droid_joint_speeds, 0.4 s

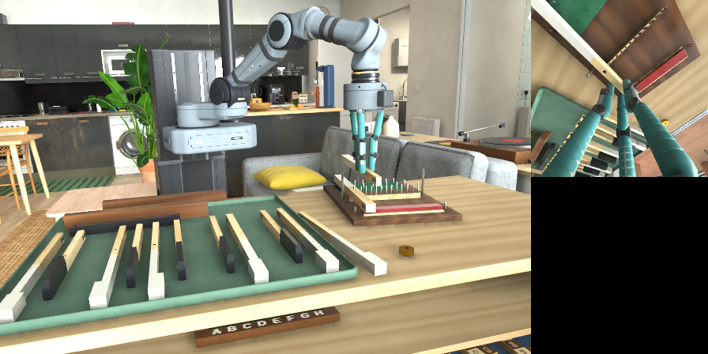R joints -29 7 50 59 -24 84 19, 638 257 116, 0 0 -100, 36 93 0, 20. Torso joints 721. Base. Camera 1402 -346 303, -89 40 -21, 41 91 -4

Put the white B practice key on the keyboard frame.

[-0.02, 0.02, 0.08, 0.08, 0.07, -0.20, 0.07, 0.92, 0.000, 0.000, 0.000, 0.000]
